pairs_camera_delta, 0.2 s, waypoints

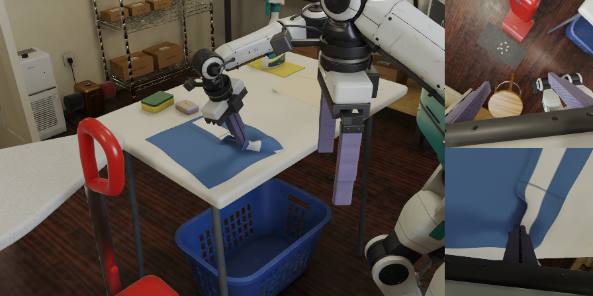R 54 -22 1301, 34 68 65, 54 -71 45, 2. L 167 31 725, 3 86 52, 2 -52 86, 128. Camera 687, -3 -86 -51

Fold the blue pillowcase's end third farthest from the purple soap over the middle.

R: position x=+0 y=+1 z=+1 rotation rx=-0.2 ry=+0.1 rz=+0.0 grip=+38 | L: position x=+0 y=+0 z=+0
